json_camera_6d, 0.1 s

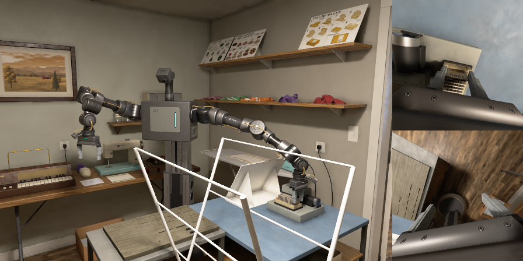R -588 148 1540, 0 99 14, -95 -4 30, 110. L 569 390 1561, -1 99 13, -82 7 -56, 49. Base. Camera 1502, 0 -99 -14
{"right": {"position": [-0.588, 0.148, 1.540], "rotation": [-0.302, 0.131, -0.944, -0.953, -0.041, 0.300], "gripper": 0.110}, "left": {"position": [0.569, 0.390, 1.561], "rotation": [0.568, 0.114, -0.815, -0.823, 0.071, -0.564], "gripper": 0.049}, "base": [0.000, 0.000, 0.000]}

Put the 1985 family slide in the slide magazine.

{"right": {"position": [-0.588, 0.148, 1.539], "rotation": [-0.302, 0.131, -0.944, -0.953, -0.041, 0.299], "gripper": 0.110}, "left": {"position": [0.569, 0.395, 1.561], "rotation": [0.568, 0.114, -0.815, -0.823, 0.071, -0.564], "gripper": 0.045}, "base": [0.000, 0.000, 0.000]}
